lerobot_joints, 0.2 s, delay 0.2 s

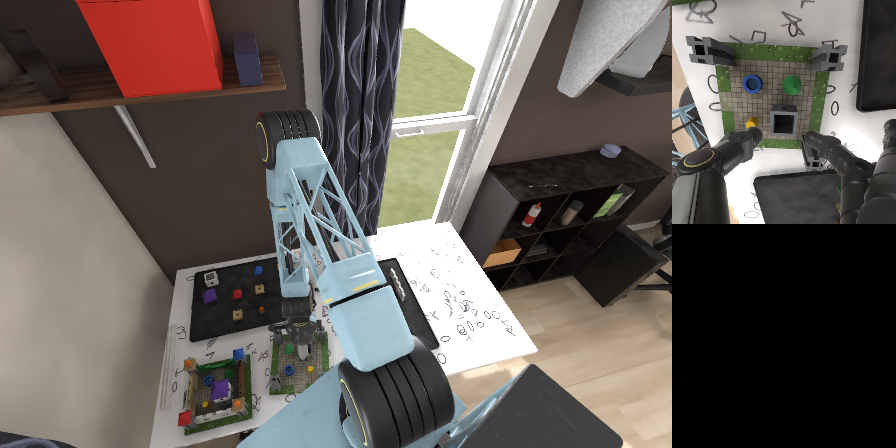R joints 15 64 9 135 25 -21 -1, 419 -32 107, 0 0 -100, 83 -56 0, 56, tips 0 -41 176, 30 124 157, 0 39 178, -30 125 157. Torso joints 721. Base. Camera 3 154 1164, 55 -43 -72, -62 -79 0
{"j1.pos": 15.4, "j2.pos": 64.4, "j3.pos": 9.3, "j4.pos": 134.8, "j5.pos": 25.0, "j6.pos": -20.5, "j7.pos": -0.8, "grip.pos": 37, "thumb_x.pos": 0.0, "thumb_y.pos": -41.0, "thumb_z.pos": 175.6, "index_x.pos": 30.3, "index_y.pos": 124.3, "index_z.pos": 157.0, "middle_x.pos": 0.0, "middle_y.pos": 38.6, "middle_z.pos": 178.1, "ring_x.pos": -30.3, "ring_y.pos": 124.9, "ring_z.pos": 156.7, "t1.pos": 721.3, "forward.pos": 0.0, "left.pos": 0.0, "turn_left.pos": 0.0}

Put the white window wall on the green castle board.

{"j1.pos": 15.1, "j2.pos": 63.5, "j3.pos": 9.1, "j4.pos": 135.1, "j5.pos": 25.3, "j6.pos": -19.8, "j7.pos": -0.8, "grip.pos": 37, "thumb_x.pos": 0.0, "thumb_y.pos": -40.7, "thumb_z.pos": 175.6, "index_x.pos": 30.3, "index_y.pos": 123.8, "index_z.pos": 157.4, "middle_x.pos": 0.0, "middle_y.pos": 38.8, "middle_z.pos": 178.1, "ring_x.pos": -30.3, "ring_y.pos": 124.7, "ring_z.pos": 156.8, "t1.pos": 721.3, "forward.pos": 0.2, "left.pos": 0.0, "turn_left.pos": 0.0}
